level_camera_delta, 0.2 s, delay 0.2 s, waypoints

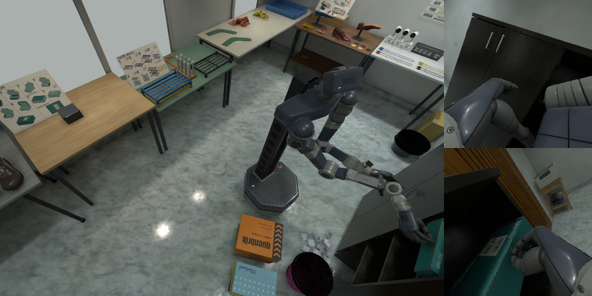R 969 921 217, 74 26 -62, -64 -1 -77, 3, tips 16 38 123, 21 54 124, 4 57 125, -13 59 122, -28 61 109. L 958 965 467, 35 31 -89, -92 27 -27, 96, tips 15 13 123, 21 -106 124, 4 -106 125, -13 -107 121, -28 -104 103. Base. Camera 1976, 4 80 59, 100 -5 0

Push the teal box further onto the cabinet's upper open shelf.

R531502470500500500506t499497501i500505502m500502501r500500500l500500500 L500500501t500500500i500500500m500500500r500501500l500500500 B500500500
